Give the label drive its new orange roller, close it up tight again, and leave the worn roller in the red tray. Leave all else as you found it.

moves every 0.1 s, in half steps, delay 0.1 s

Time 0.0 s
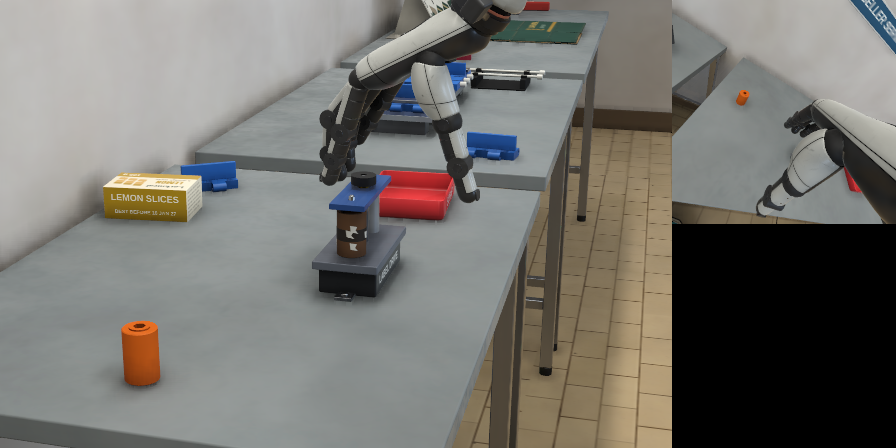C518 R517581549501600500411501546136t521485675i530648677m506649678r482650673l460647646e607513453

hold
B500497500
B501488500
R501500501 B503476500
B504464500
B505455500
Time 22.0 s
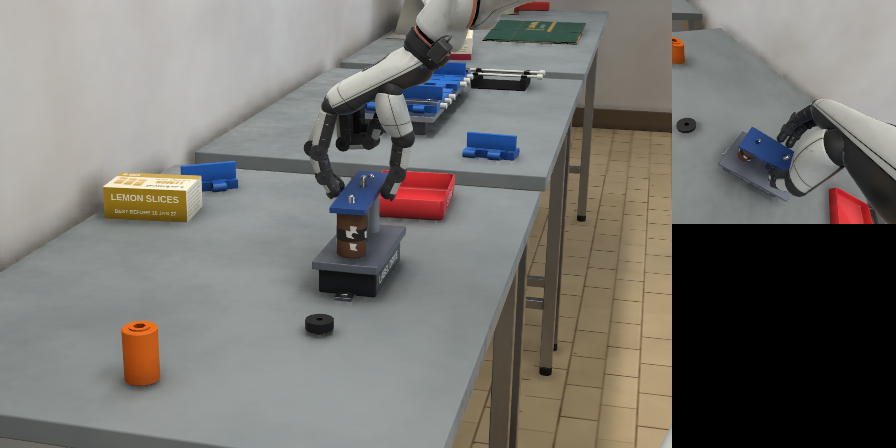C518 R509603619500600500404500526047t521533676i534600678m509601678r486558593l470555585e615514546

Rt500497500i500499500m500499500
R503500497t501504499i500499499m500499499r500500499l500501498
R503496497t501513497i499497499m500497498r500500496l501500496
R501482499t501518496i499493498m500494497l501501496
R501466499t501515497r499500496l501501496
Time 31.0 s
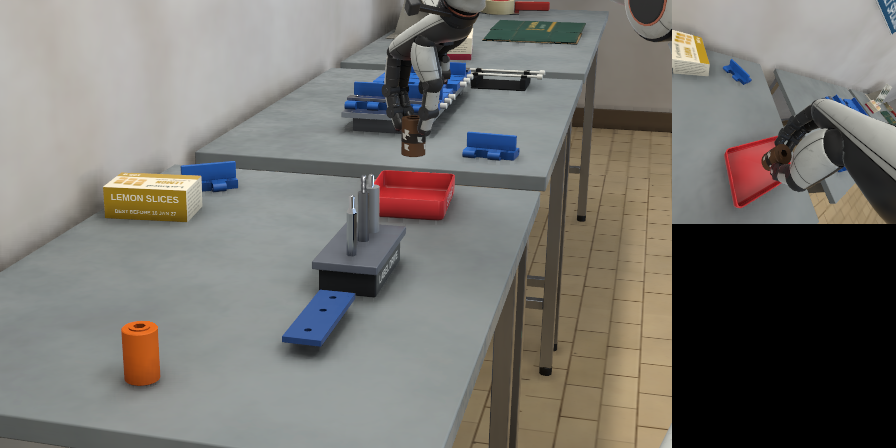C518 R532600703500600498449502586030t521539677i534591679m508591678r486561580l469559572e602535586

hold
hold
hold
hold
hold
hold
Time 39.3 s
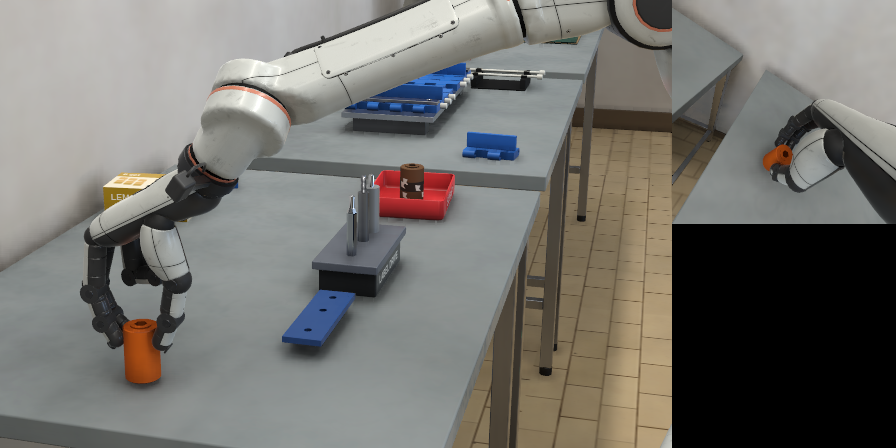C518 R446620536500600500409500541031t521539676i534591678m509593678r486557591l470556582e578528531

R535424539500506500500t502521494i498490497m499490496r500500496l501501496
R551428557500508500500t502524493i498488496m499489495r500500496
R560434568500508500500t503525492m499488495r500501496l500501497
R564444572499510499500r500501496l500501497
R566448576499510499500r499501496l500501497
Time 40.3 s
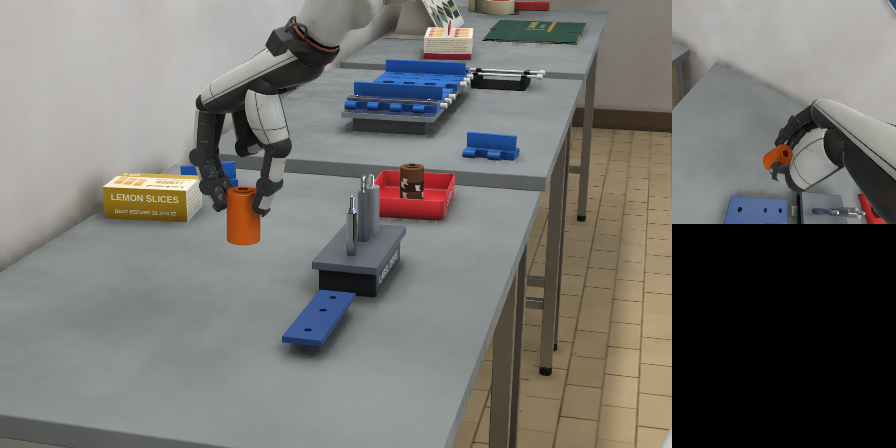C518 R474591570499600499416500555030t522540676i534591678m508593677r486559580l469559573e605515537

R572466582501510499500r499502499
R572468582500510497500
R572474582500510497500
R572478582501510499500
R570484580501508499500
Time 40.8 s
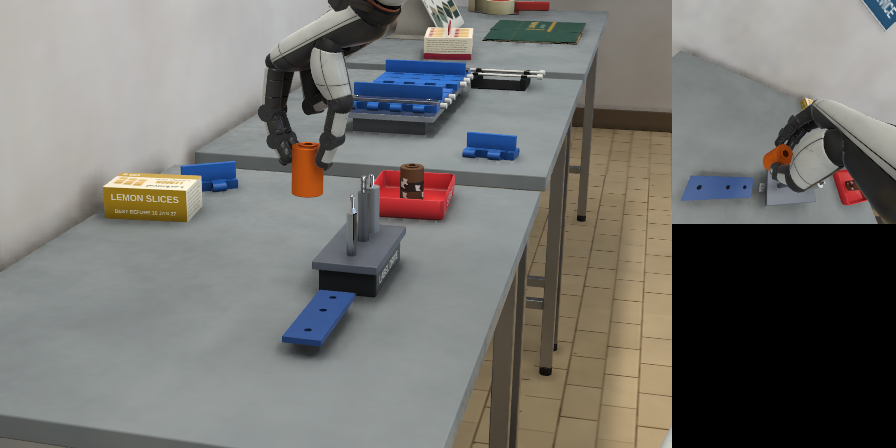C518 R493583592499600498422500562030t522540676i534591678m508593677r485561579l469559572e618513537

R561492569501508499500
R545502554501506499500
R529512533501504499500
R515514517
R507510507501502499500t501524493
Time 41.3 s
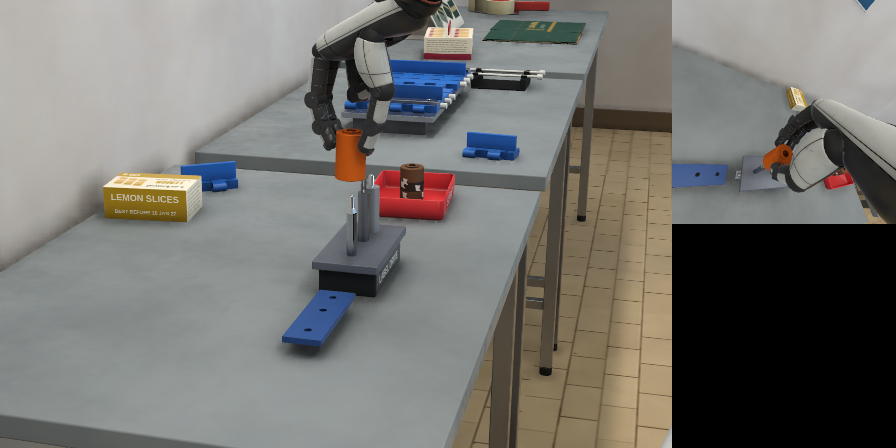C518 R505584606499600498425500566030t522540676i534591678m508593677r485561579l469559572e623512536

hold
hold
hold
R501498499
hold
R503498500
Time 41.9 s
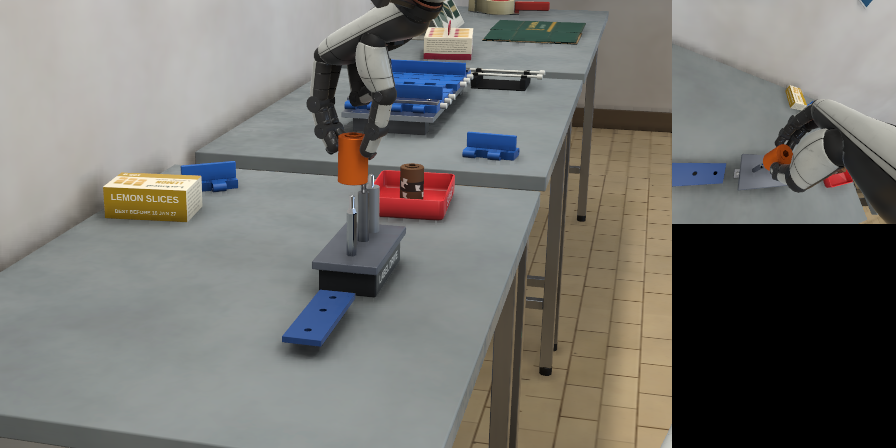C518 R505585607499600499426500567030t522540676i534591678m508593677r485561579l469559572e623512536

hold
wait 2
R501516496501498499500
R498534493
R498540493
R501538499
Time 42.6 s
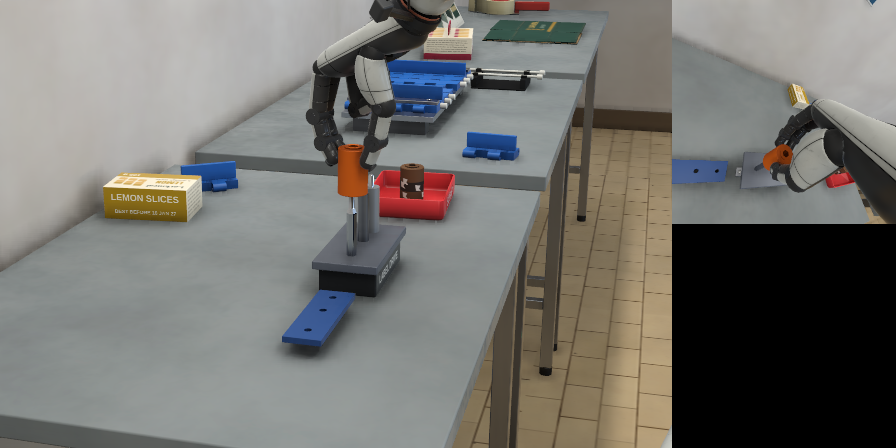C518 R505590606500600499425501566030t522540676i534591678m508593677r485561579l469559572e622512537

R503536500
R503532500
R501518499
Rt500524493
R503498500
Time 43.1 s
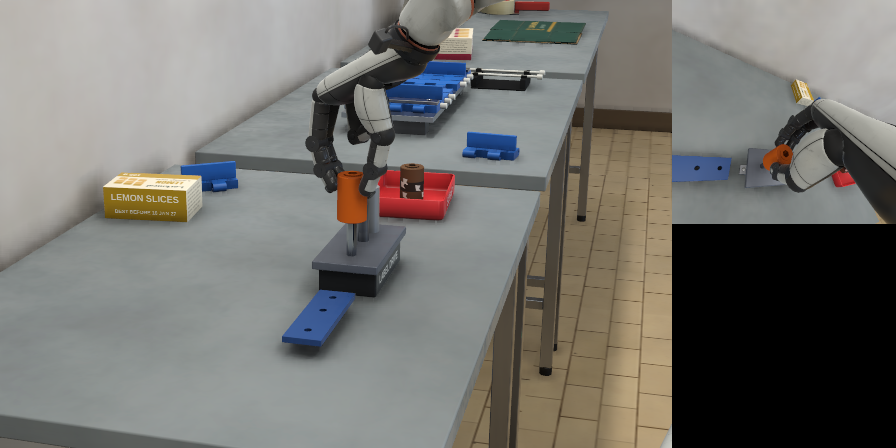C518 R505598606500600499425501566030t522540676i534591678m508593677r485561579l469559572e621512537

hold
hold
hold
R501496501
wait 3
R503516500
R503534500
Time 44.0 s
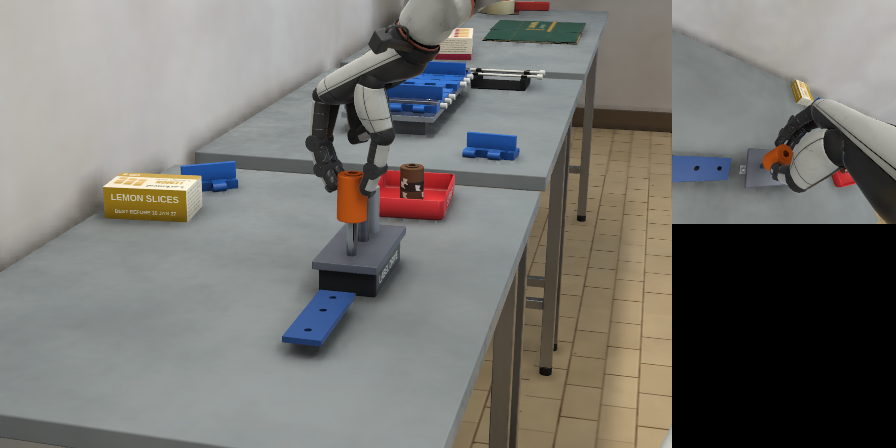C518 R505598606500600499425500566030t521540676i534590678m508593677r485561579l469559572e621512537

R503544500
R503544500
R504538501
R504530501t500518495i498491498m500491497
R504516501t500506499i499497499m500497499
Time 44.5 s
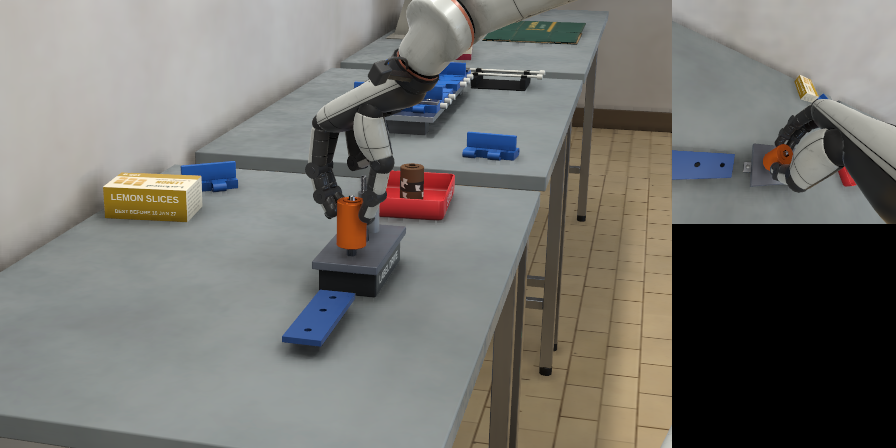C518 R505608606500600499425501566030t522540676i534591678m508593677r485561579l469559572e619513539

R504508501t500499500i500501500m500501500
Rt500499500i500501500m500501500
Rt499498500i500501500m500502500
Rt499498500i500502500m500502500
Rt499494500i500507500m500506500r500499502l500499502
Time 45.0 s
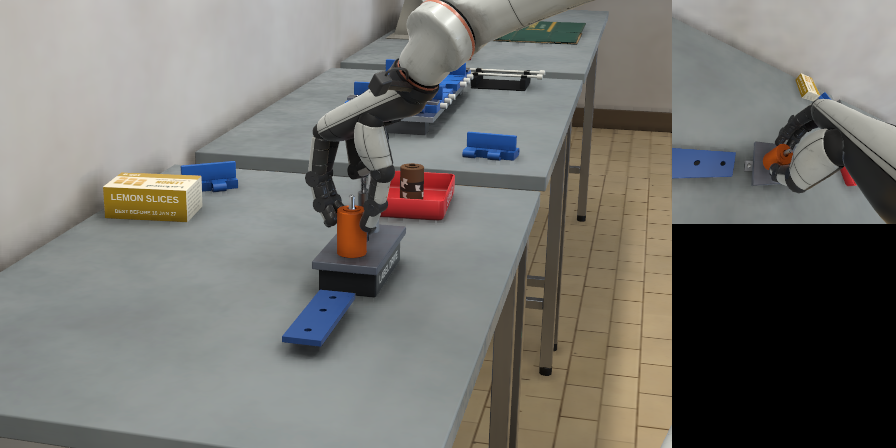C518 R505610606500600499425500566035t522538676i534593678m508595677r485561579l469559572e618513539

Rt500489500i500515500m500511500
Rt500490500i500514500m500510500r500497508l501497507
R500490500i500507500r500498506l501499504
R500468500m501502500l501498507
R501448499500498500500t500498500m501501500r500500503l501499506
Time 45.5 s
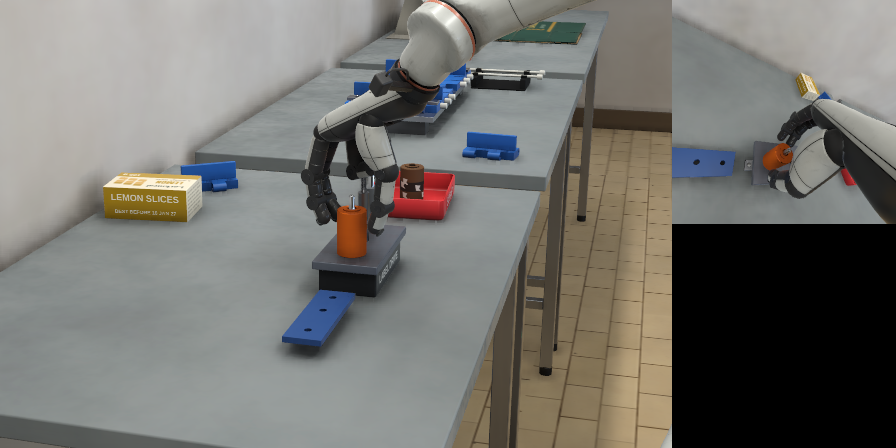C518 R505610606500600499425501566059t521527676i534608678m508607678r486558586l469557578e619513539

R503436497500496500500r500500503
R500442489499494499500t500497500i500502500m500503500r500500503
R492452468500488500500r500500503l501500501
R486476442500480500500t500496500i500504500m500504500r500500503
R479510420500476500500t500496500i500504500m500504500r500500503
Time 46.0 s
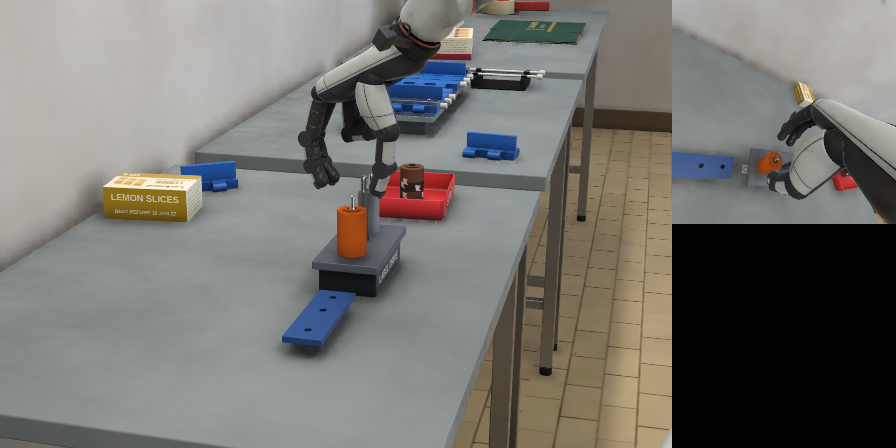C518 R505596603500600499422501562064t521524676i534609678m509609678r486558591l470556584e622512536

R475538410500474500500t500496500i500504500
R475556410500472500500t500495500i500505500m500505500
R478564416499472501500m500503500
R481570424499474501500m500503500
R484568435499476501500
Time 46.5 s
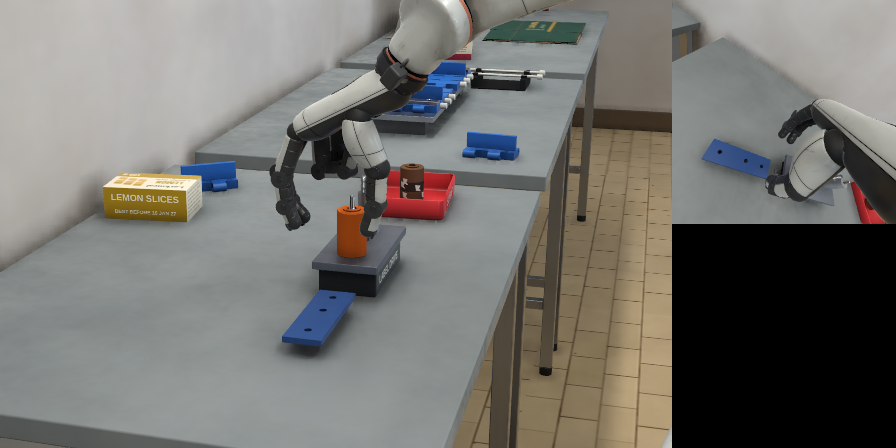C518 R499605580501600501409500541077t521517676i534616678m509616678r486558594l470556584e623512535

R489558456499482501500
R495542476497488503500
R501520490
hold
R501498501
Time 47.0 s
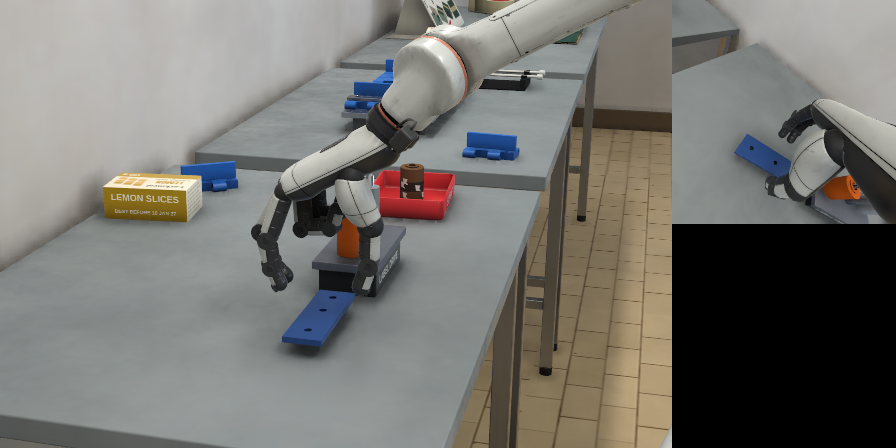C518 R496618570500600501404500527078t521517676i534616678m509617678r486558594l470556584e619512536

hold
hold
R501510501t500503500i500498500m500499500
R500522500i500499500
R500532500t501509500i499496500m500496500r500500498l500500499
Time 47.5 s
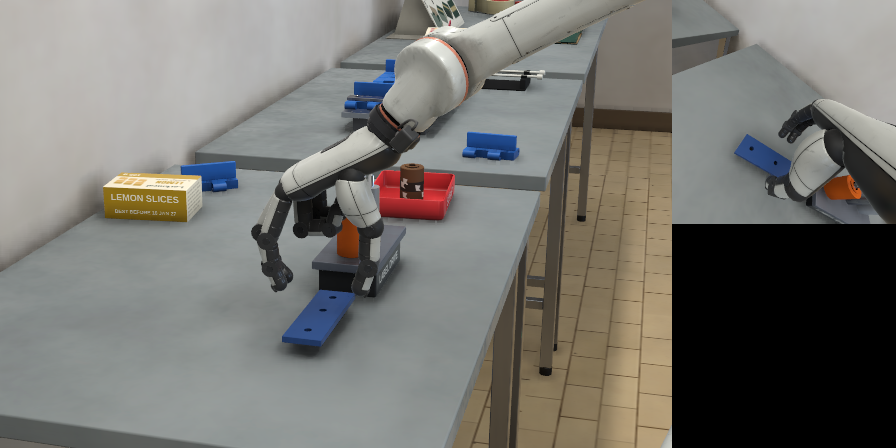C518 R496620570500600500404500527077t521518676i534615678m509616678r486558594l470556584e618513536

R500536500t500503500i500497500m500496500r500499500l500500501
R503534500500500500500t500505500i500496500r500500499l500500499
R503526500t499500500i500498500r500500501l500500501
R503514500t500506500i500493500m500494500
R501506501t500510500i500489500m500488500
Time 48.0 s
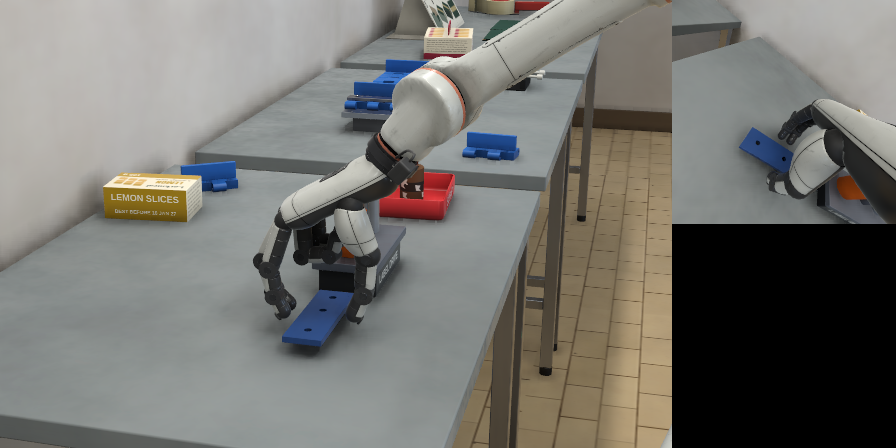C518 R496628570500600500404500527067t521524676i534611678m509612678r486557593l469555584e615513538

R501500501t500510500i500488500m500488500
Rt500509500i500488500m500488500
Rt500509500i500495500m500490500
Rt500501499i500499499m500500499l501500499
R503498500t501509498i499497499m499498498r500500497l501501497
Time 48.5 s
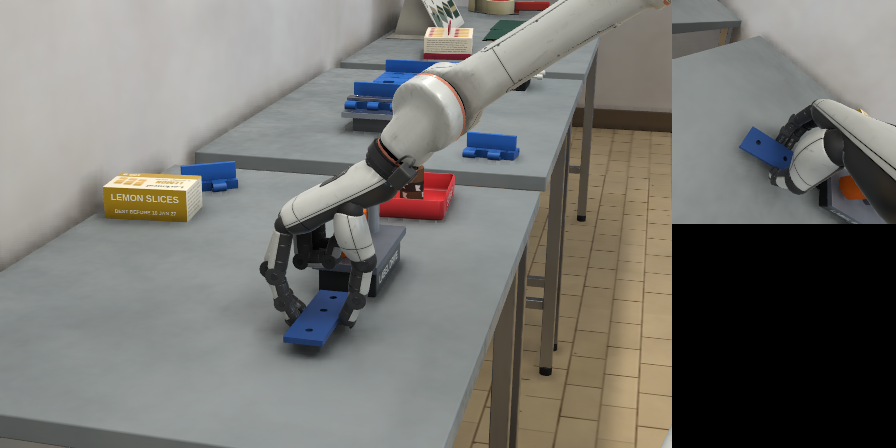C518 R496629570500600500404500527044t521533677i534598679m509598679r486557594l469555585e614513538

R503480500t501516496i499493498m499495497r500500496l501501496
R501452501t501517496i499492498m500493498r500500496l501501496
R503422506t501518496i499489498m500491498r500500496l501501496
R506406511499500501500r500500496
R508396521r500501496l500501497
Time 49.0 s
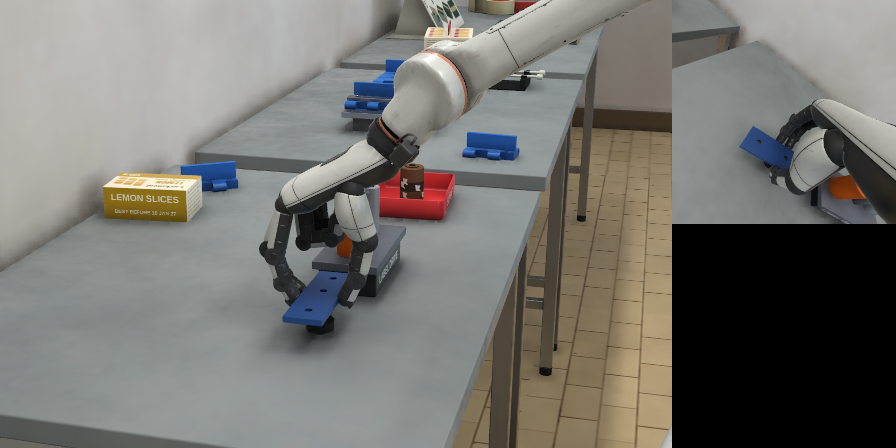C518 R496620570500600500404500527043t521535676i534598678m509599678r486557589l470557580e618513536

R511398532500500503500r500501496l500501497
R515408548
R519418562r500501496l500501497
R522434579500498500500
R526452591r499501497l500501497
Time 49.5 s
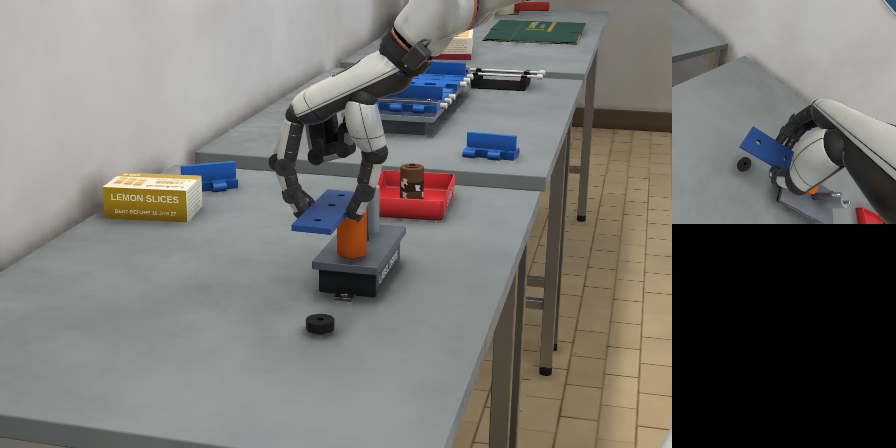C518 R499596580497600500404498527043t521534676i534598678m509599678r486558583l470558575e626512534

R528474598499500501500
R528492598500500503500r499502498
R528508598
R526518591501502501500
R522520573501502501500
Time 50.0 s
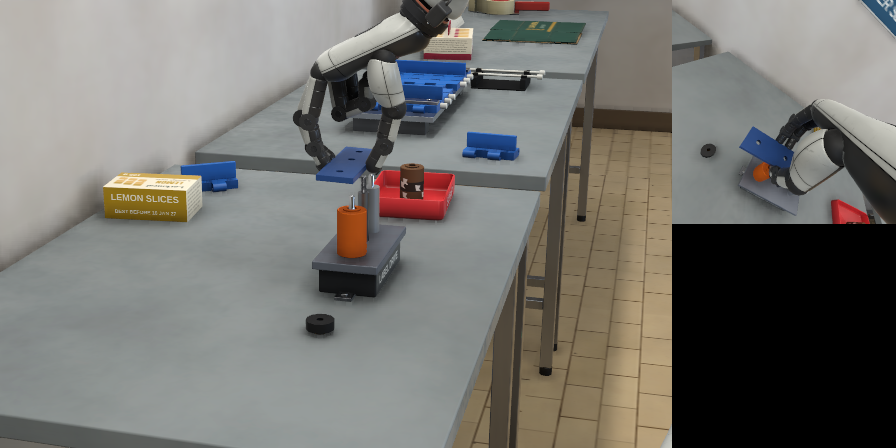C518 R505590606496600499404496526043t521534676i534598678m509599678r485560580l469560572e621512539

R517520549
R511516529
R506512517
R503504506
R503500500
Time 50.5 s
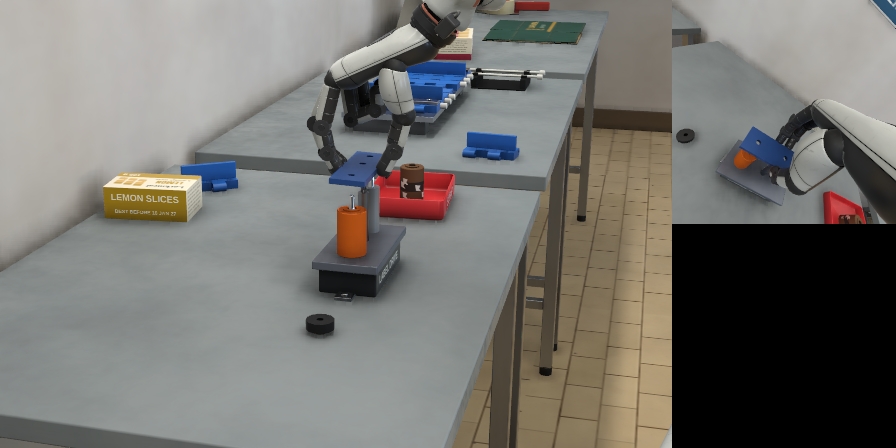C518 R508595619495600499404495527043t521534676i534598678m509599678r485560579l469559572e617513544

hold
hold
R501500499501502499500
R503504497503502497500
R503510497503502497500
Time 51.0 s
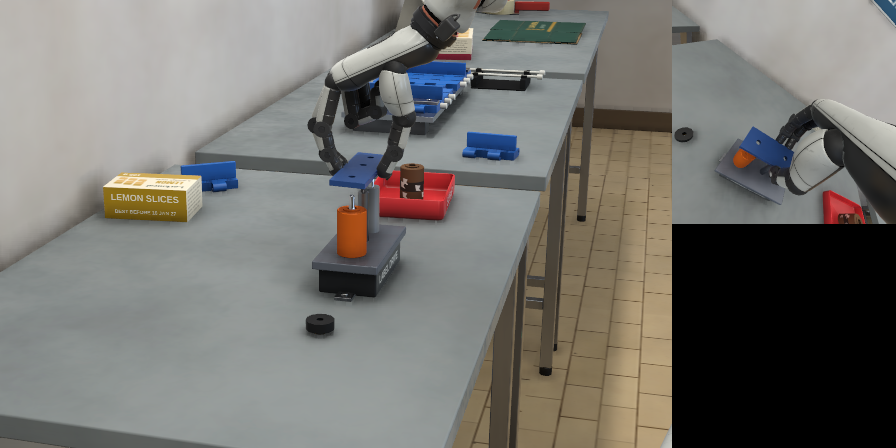C518 R509596619496600500404496527043t521534676i534598678m509599678r485560579l469559572e617513544

R501514499
R501518499
R501518499t503517496
R503510500
hold
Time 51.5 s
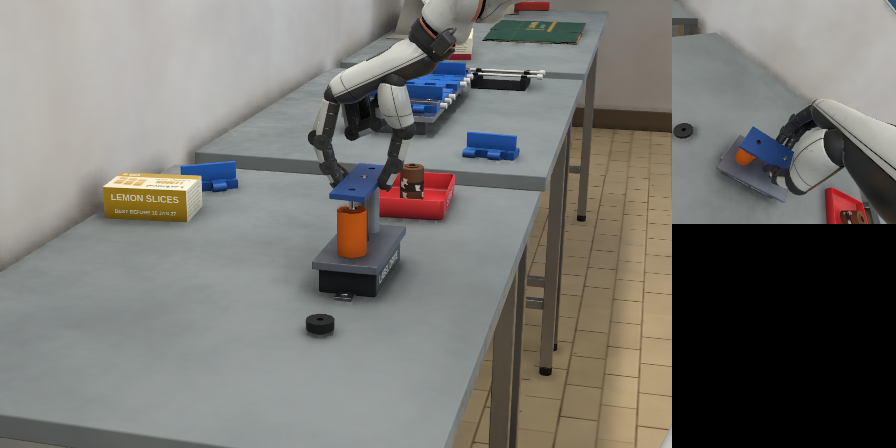C518 R509600619497600501404497528043t521534676i534598678m509599678r485560579l469559572e617513544

hold
hold
R501506499
R501516499t501513497i499492498m500493498
R501514499t500504499i500497499m500498499
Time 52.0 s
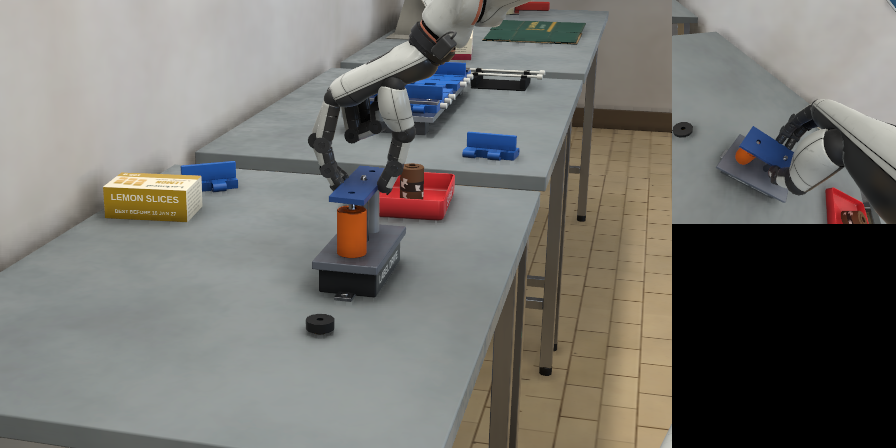C518 R509601619497600501404497528043t522534676i534598678m509598678r485560579l469559572e617513545

R501506499t500499500i500501500m500501500
Rt500499500i500502500m500502500
Rt500499500i500502500m500502500
Rt500498500i500502500m500502500
Rt500495500i500507500m500506500r500499502l500499502
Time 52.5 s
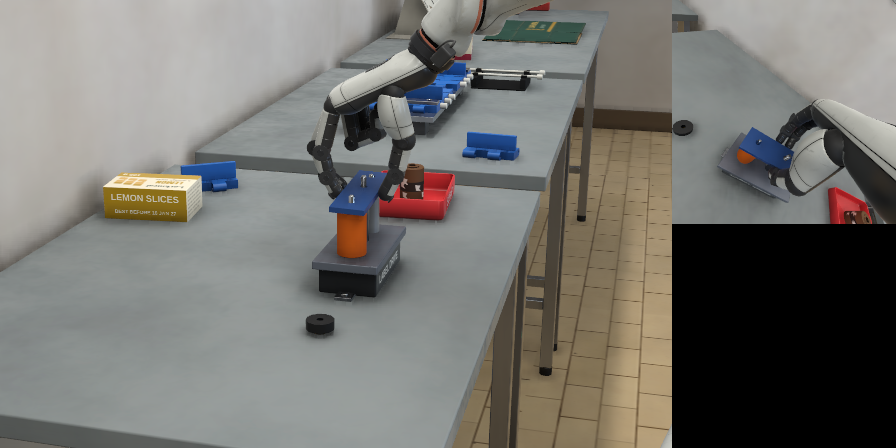C518 R509603619497600501404497528047t522532676i534600678m509600678r485560579l469559572e616514545

Rt500489500i500511500m500511500r501496504
R503498500t500491500r500498508l501497507
R503484500r500499506l501499504
R503462500t500501500i499499500m500499500r500500504l501498507
R500448492500498500500t500500501i499500500m499500500r500500503l501499506
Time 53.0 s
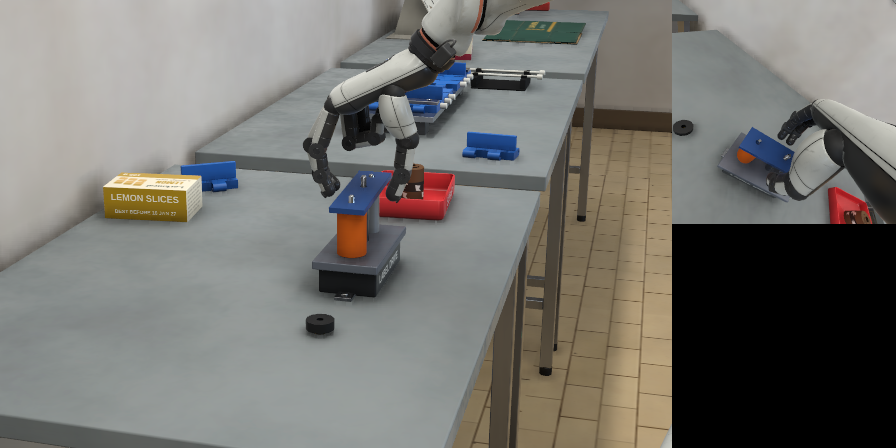C518 R509602619497600501404497528068t521522676i534611678m509612678r486558587l469557578e617514545

R495448476499494499500t500501500m500499500r500500503
R486460451500490497500r500500503
R478474424501486499500t500501500i500499500r500500504l500500501
R475494404499484499500
R473510397499484499500
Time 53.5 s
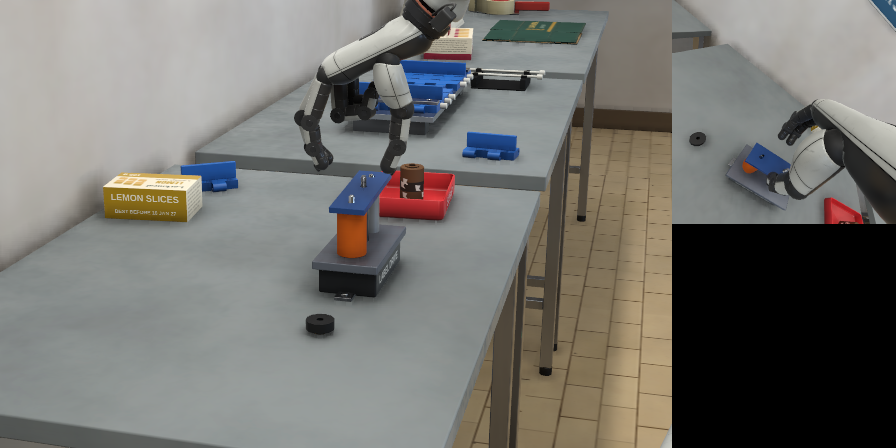C518 R506591609498600501402497521067t521523676i533611678m509611678r486557592l470556584e620513541

R472524399499484499500t500502500i500499500m500499500l501500500
R475534404499484499500t500501500
R476548409497482500500t500502500i500499500
R478560419497482500500t499500500m500499500
R481572433497484500500
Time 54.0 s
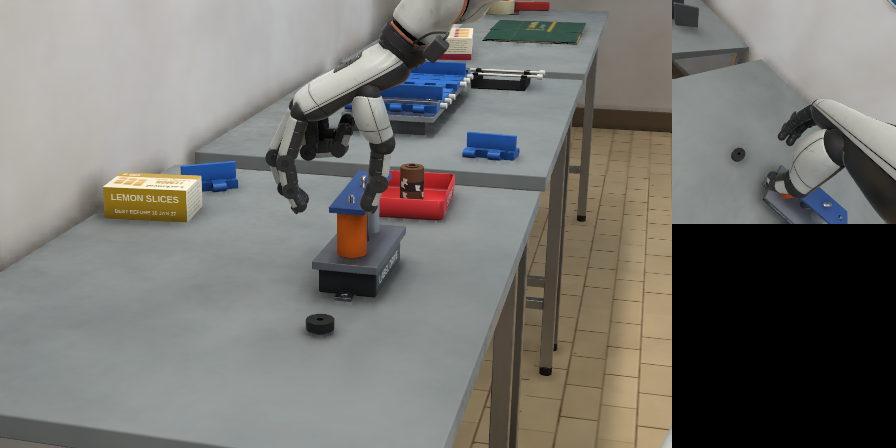C518 R499599582499600501400499506064t522524677i533609678m509610678r486557594l470556584e621512537

R486582448497484500500
R492578468497488500500
R497564486499490501500
R501538496
R503516500499498501500
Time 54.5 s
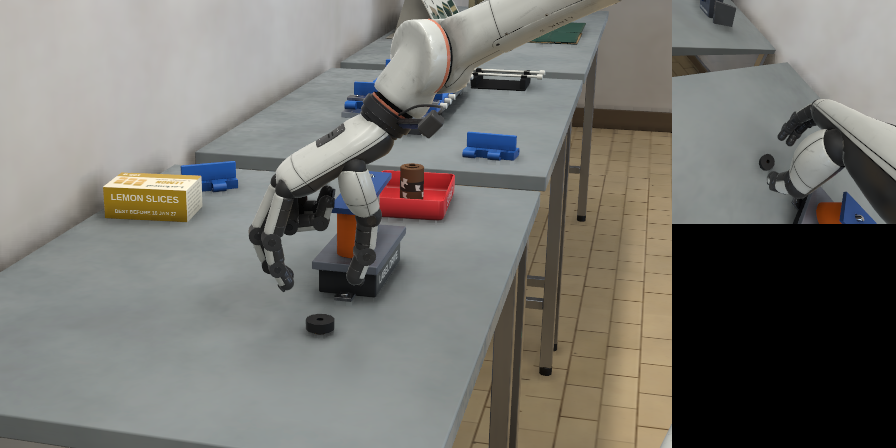C518 R495619570501600501400501492064t521524677i533609678m509609678r486557594l470556584e614513539

R501500501
hold
Ri500499500
R501506501t501501500
R503516500t501511499i500494499m500495499r500500498l500500498
R503528500t500503500i500497500m500497500r500500501l500500501
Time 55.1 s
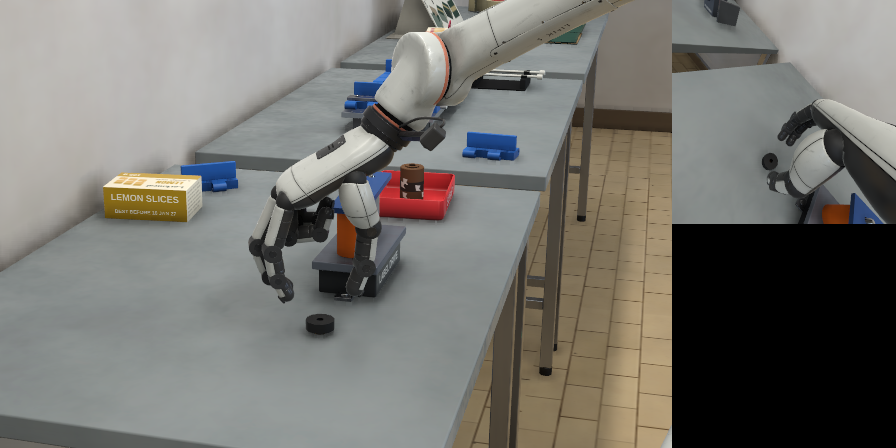C518 R495621570500600500400500492063t521524677i533608678m509609678r486557594l470556584e614513540

R503534500t500507499i500496499m500496499r499500500l500499500
R501534501t501517497i499491499m499491498r500500497l500500498
R501528501t500503500i500498500m500499500r500500499l501500500
R503520500t501509499i500495500m500495500r500500498l501501498
R503510500t499495502i501500501m500499502r500500503l500500502
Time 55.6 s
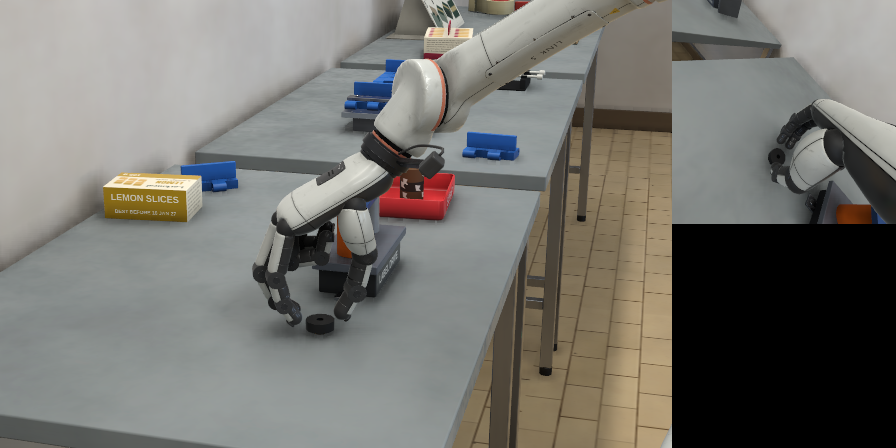C518 R495629570500600500400500492038t522541675i533599677m509600676r486557591l470556583e610514541

Rt500503501i501493501m500492501r500500502
Rt499506502i501490501m500490501
Rt500502500i500498500m500498500l501500500
Rt501518495i499491497m500492497r500500497l501500498
Rt503531489i497486495m499486494r500500496l501501496
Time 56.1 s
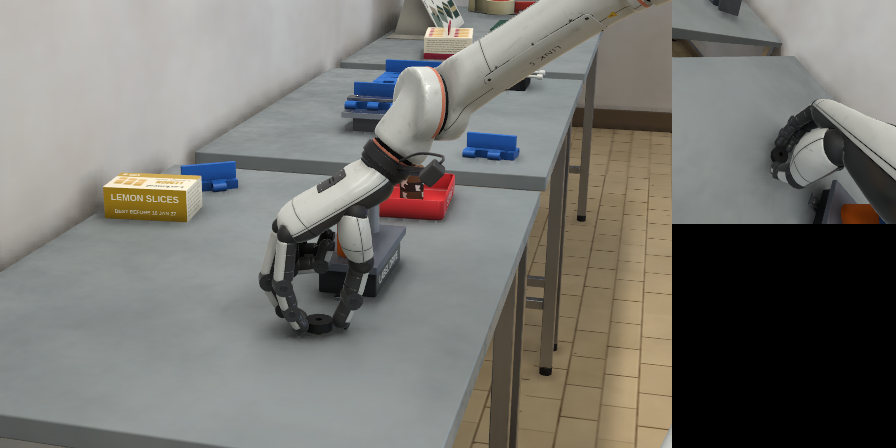C518 R496631570500600500400500492030t521542677i534592679m509593678r486557594l469556585e610514541

R503482500t504536486i497481494m499482493r500500496
R503458500500496500500t504534487m499482493r500500496l501501496
R503428506500492500500r500500496l501501497
R505408510500486500500r500501496l501501497
R508396521500484500500r500501496l500501497
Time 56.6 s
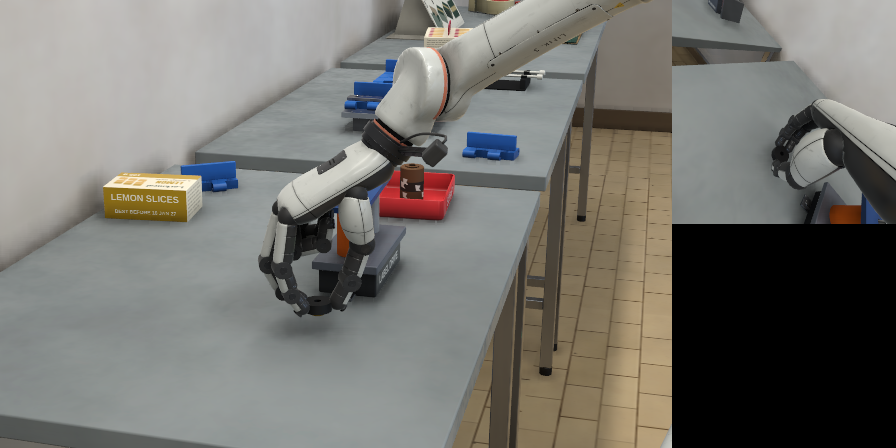C518 R496623570500600500401500489025t522546676i533591678m508592677r486557588l470557579e613514540

R511396532499482499500
R515404548499482499500t503533487r500501496l500501497
R519416562499484499500
R523432577499484499500r499501497l500501497
R526448591500482497500
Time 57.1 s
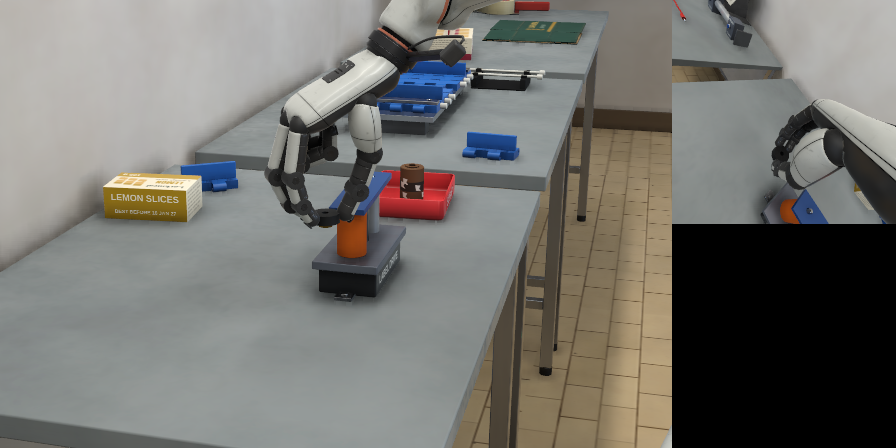C518 R499595582499600500404499472025t522546676i533591677m508592677r486559582l470559574e615513542

R530470600500482497500r499502498
R530486605500484497500
R530500602499484499500
R528510598499484499500
R525516584500486497500
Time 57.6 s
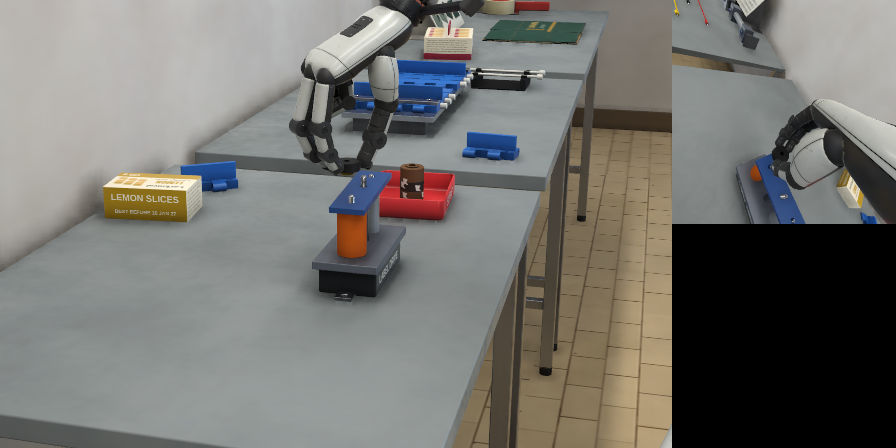C518 R505589606499600500409499459025t521546676i533591677m508592677r486560580l469559573e608517553

R520516560501490499500
R512512539501494499500
R509508525501496499500
R505504513
hold
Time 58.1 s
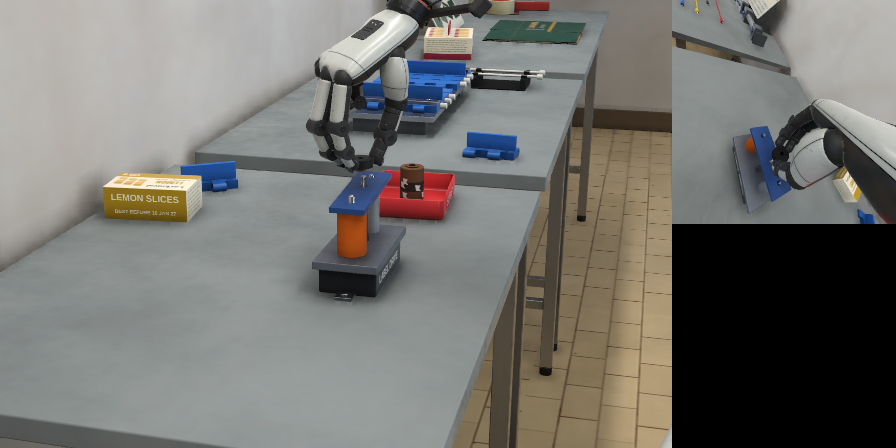C518 R509593622500600500413500450025t521546676i533591677m508592677r486560580l469559573e602522565

R503498500
hold
hold
R503504497
R506512497
R507518498
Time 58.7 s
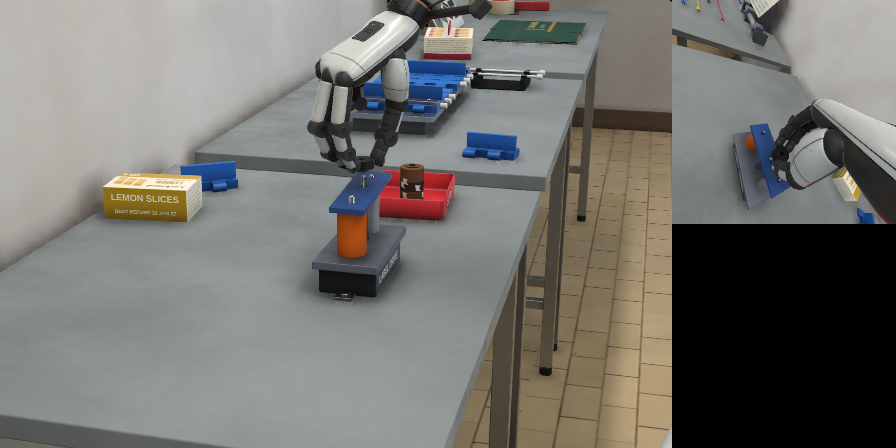C518 R510594622500600500413500451025t521546676i533591677m508592677r486560580l469559573e603522564

R504520498
R501518499
hold
hold
R501502499500534500500
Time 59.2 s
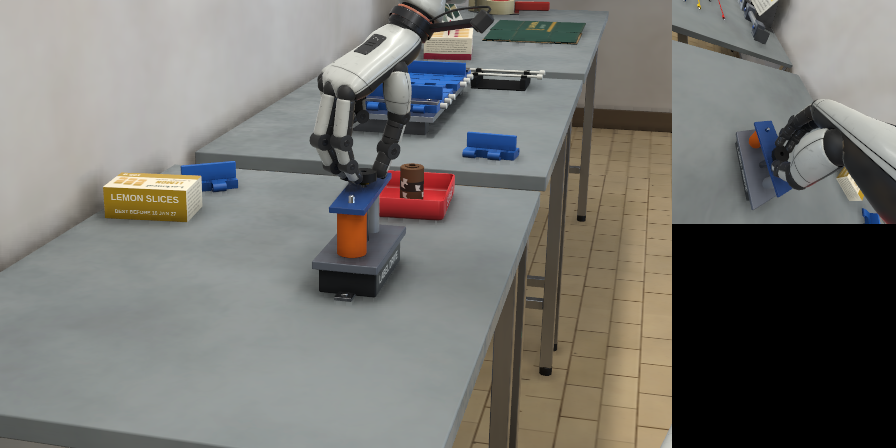C518 R510598622500600500413500451025t521545676i533591677m508592677r486560580l469559573e603522565

R501502499500566500500
R503500500501576501500
R501500501501572501500t502534487r500501499
R501500501503566500500
R496500499503556500500t501526491i498488496m500487495
